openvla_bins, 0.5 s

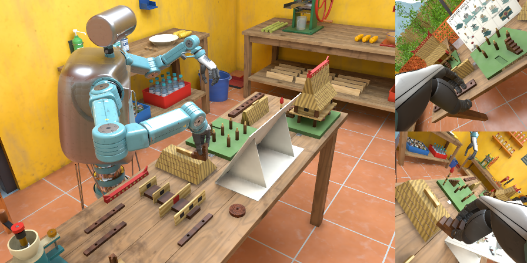R 17 65 1328, 4 87 49, 39 -47 79, 19, tips 15 30 124, 23 64 125, 7 63 125. L 62 -260 1861, 5 86 50, -87 -21 45, 27, tips 16 -26 124, 24 -68 126, 6 -68 125. Base. Camera 1641, -5 -87 -50

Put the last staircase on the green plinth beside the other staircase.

150 77 206 127 143 136 10 127 128 128 128 128 128 128 128 128 128 128 128 128 128 128 73 128 128 128 128 128 128 128 128 128 128 128 128
